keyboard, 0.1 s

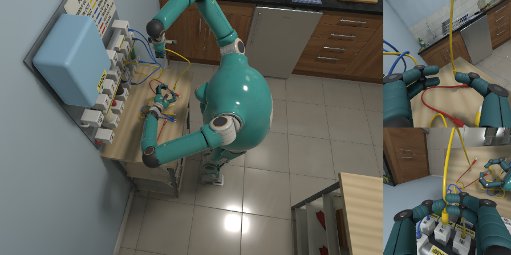R -153 883 936, -1 89 45, -6 45 -89, 0, tips 0 -11 130, 12 5 131, -12 5 130. L -130 1131 882, 34 16 93, 77 51 -37, 26, tips 0 22 130, 12 -22 131, -12 -20 130. Base. Camera 2109, 0 88 48, 100 0 0

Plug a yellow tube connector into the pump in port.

L> d4 f4 w6 k1 l3 x1 middle 0 1 0
